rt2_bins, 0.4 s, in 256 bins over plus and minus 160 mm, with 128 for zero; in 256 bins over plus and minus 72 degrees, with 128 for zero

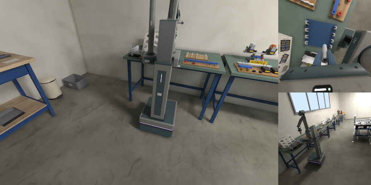R 346 -11 276, 0 -1 -100, -95 -32 0, 19. Base. Camera -1295 -133 569, 78 26 -57, 31 -95 0

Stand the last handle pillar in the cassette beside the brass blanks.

0 143 217 127 128 129 102 255 128 128 128
